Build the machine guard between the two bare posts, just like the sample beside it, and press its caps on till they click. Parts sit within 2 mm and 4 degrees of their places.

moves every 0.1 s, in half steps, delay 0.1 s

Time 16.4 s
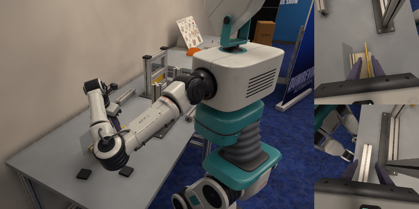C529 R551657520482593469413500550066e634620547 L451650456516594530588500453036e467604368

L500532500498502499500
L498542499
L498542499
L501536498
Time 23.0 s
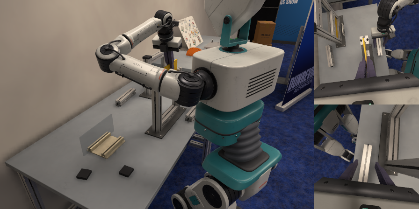C529 R551657520482593469413500550066e634621547 L518598514516594530588500452004e456561445

L500540500
L500562500e491528492
L500578500e488534489
L501584498
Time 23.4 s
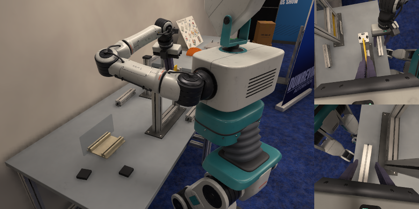C529 R551657520482593469413500550066e634621547 L518610514516594530588500452004e454566444

L501584498
L500584500
L500586500
L500586500
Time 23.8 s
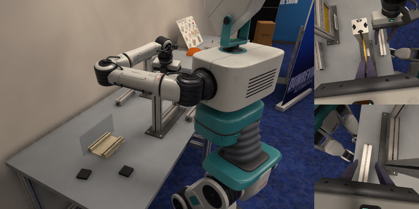C529 R551657520482593469413500550066e634621547 L518629514516594530588500452004e453576442

L500584500
L501580498
L501574498
L500554500
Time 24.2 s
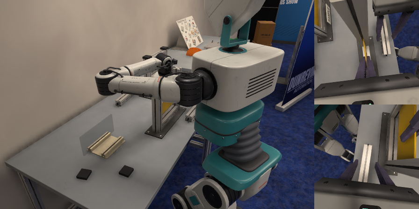C529 R551657520482593469413500550066e634621547 L518645514516594529588500452004e453584442

L501534498
L500522500
L500520500
hold
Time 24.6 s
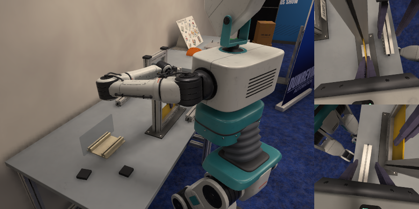C529 R551657520482593469413500550066e634621547 L518653514516594530588500452004e453589441

hold
hold
L501504498498500499523
hold
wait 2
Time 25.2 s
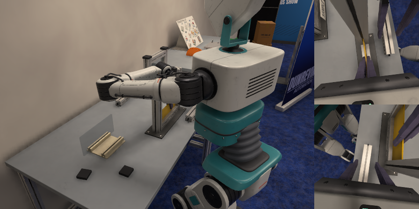C529 R551657520482593469413500550066e634621547 L518654513517594529588500452014e453589441

hold
hold
R501508498 L499488502e499488502
R503520495500502500500 L499470502e496478500
R504532493 L496448500e497470501
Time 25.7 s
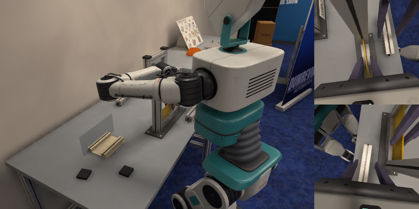C529 R551658520482593469413500550066e634621547 L518653514517594529588499452027e453589441

R502540497 L492428498e492464493
R500540500 L477416496502500501504e489456482
R500532500 L458414492503500499500
R500518500 L441420487
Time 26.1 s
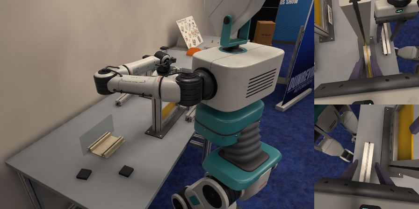C529 R552666519482593469414500551066e636624545 L515639513516594530588500452027e452581439

R500506500 L426430481501500498500
R500502500 L415446475
L408460471501500498500
L408472464503500499500
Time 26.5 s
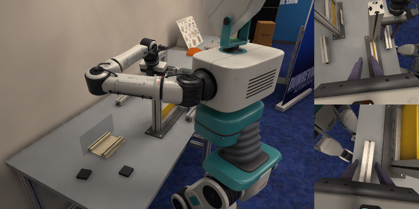C529 R552668519482593469414500551066e637624544 L500623509517593531588500452031e448575426

L407482457
L408494451502500501505
L411504445501500498500e505502413
L414514440501498498503
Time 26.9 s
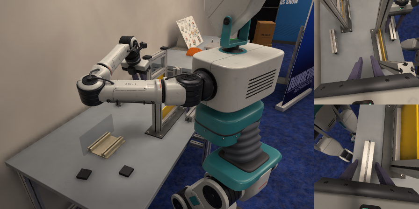C529 R552668519482593469414500551066e637625544 L479619500518592534588500452031e447576408

L417520439
L420528439502500501504
L422534440
L422538440500500500500
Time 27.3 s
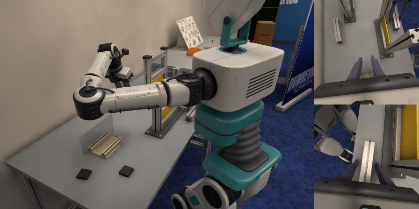C529 R552668519482593469414500551066e637624544 L461623486519592535588500452034e450578390

L424542439
L428546441500500500500
L430546442
L437538448
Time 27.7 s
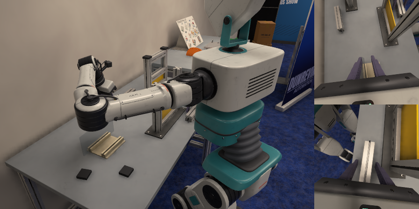C529 R552668519482593469414500551066e637624544 L443633472520591536588500452035e456579376

L453526464
L474516481
L489508491
hold
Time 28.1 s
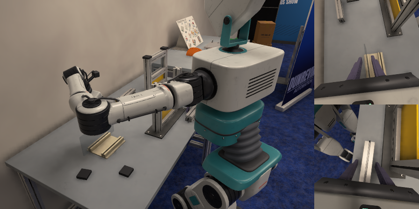C529 R552668519482593469414500551066e637624544 L434638465519591536588500452035e457579374

hold
hold
R500500500500500500460
R500500500500500500460
R500500500500500500460
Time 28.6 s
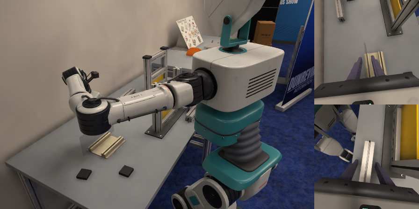C529 R552668519482593469414500551066e637624544 L434638465519592535588500452035e457579374

R500500500500500500460
R500500500500500500460
hold
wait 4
R500480500
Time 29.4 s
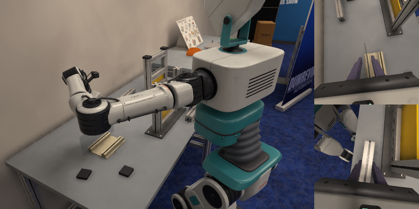C529 R552668519482593469414500551038e637624544 L434638465519592535588500452035e457579374

R501456498
R499424497
R499400493e475460532
R500390491500498500500e477432545
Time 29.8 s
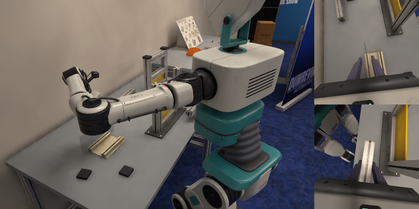C529 R552657519482593469414500551038e635622546 L434638465519592535588500452035e457579374

R500388491e478418547
R494390490e472416542
R487390490e466416536
R474392490498498499500e451414530
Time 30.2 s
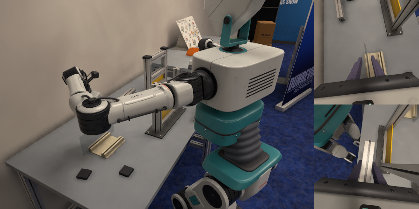C529 R551633517482594469414500550038e629606556 L434638465519592535588500452035e457579374

R463396488e443410523
R451404481500498500500e435420514
R444410473501498503500e427422503
R436418466e427422495 Le500498500
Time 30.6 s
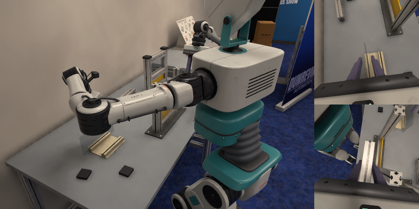C529 R541609512483593469413501549038e612583560 L434638465519592535588500452035e457579374

R429424462e421428485 L501500498501500498500
R421436465 L500500500
R412450469500498500500
R408468476
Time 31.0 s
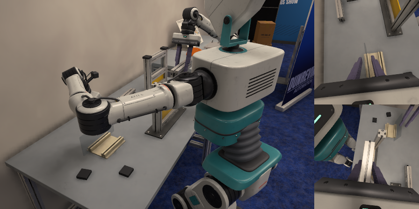C529 R524595504484594468412501548038e593569555 L434638465520591536588500452035e457579374

R415488484
R443510491
R474524497
R493520501
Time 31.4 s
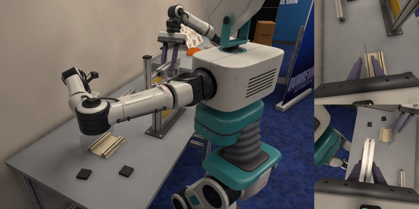C529 R511595502484594468412501548038e583567550 L434639465520591536588500452035e457579374

R499506502
hold
hold
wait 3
R500498500496500502500
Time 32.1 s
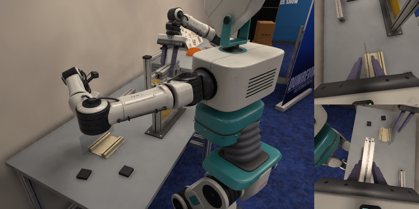C529 R511597502483593468412500548038e583569550 L434638465520591536588500452035e457579374

R499500497494500503500
R501502498495500504500
R501502498496500502500
R500506500
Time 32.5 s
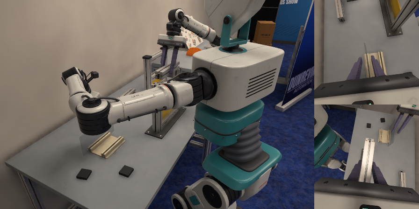C529 R511598502481592465412500548038e585571551 L434638465520591536588500452035e457579374

R501512503
R502516504
R502516504
R502514501505500498500
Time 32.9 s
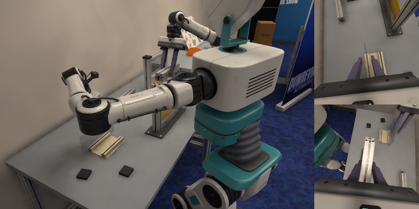C529 R511601502481592465412500548038e586573552 L434638465520591536588500452035e457579374

R500514500509500496500
R500508500506500497500
hold
hold
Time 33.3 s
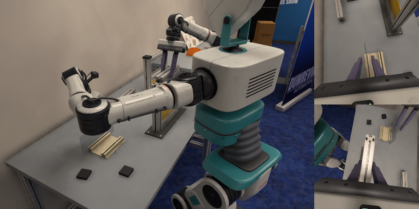C529 R511604502483593468412500548038e585573551 L434638465520591536588500452035e457579374

R501514498
R501534498
R500554500
R502568501
